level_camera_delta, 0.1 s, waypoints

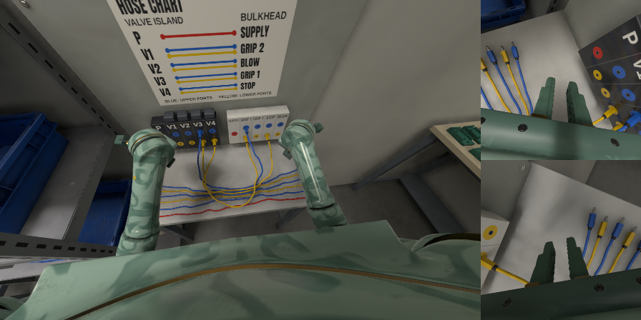R 211 527 370, 25 90 36, 72 8 -69, 18. L -269 460 302, -35 83 44, 52 -22 82, 18. Base. Camera 635, 0 84 54, 100 0 0

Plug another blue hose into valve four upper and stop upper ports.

R537531494490543501500 L426573480474457490500 B501500500
